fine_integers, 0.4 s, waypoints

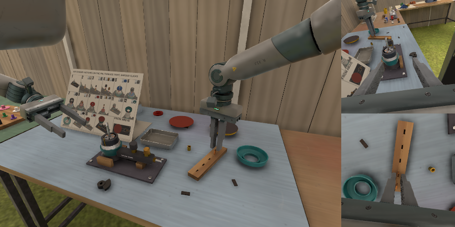R 454 -314 50, -1 1 -100, 33 94 0, 13. L 270 157 130, 0 -91 -40, -100 0 1, 78. Base. Camera -105 -379 431, 83 36 -42, 39 -92 -2
45440,-31401,5021,-5318,-30854,-55,1315,27048,15685,13045,15090,-15051,9759,7758,0,0,0

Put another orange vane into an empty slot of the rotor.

45466,-31455,3739,-5290,-30906,-39,1315,27052,15715,13045,15082,-15050,9766,7758,0,2,0
